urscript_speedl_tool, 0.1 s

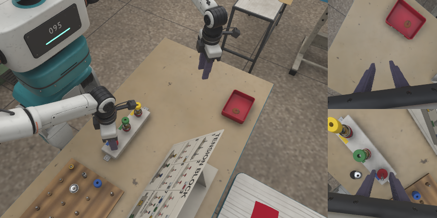R -157 865 442, 0 100 0, 20 0 -98, 43. L 187 786 725, 0 100 0, 21 0 -98, 44. Base. Camera 915, 3 83 56, 100 -3 0

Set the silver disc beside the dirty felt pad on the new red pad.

speedl(in_tool([0.002, -0.001, -0.115, 0.00, 0.01, 0.24]), a=5) # right
rq_move(170) # right
speedl(in_tool([0.000, 0.000, 0.000, 0.00, 0.00, 0.00]), a=5) # left
rq_move(168) # left
set_base([0.000, 0.000, 0.00])
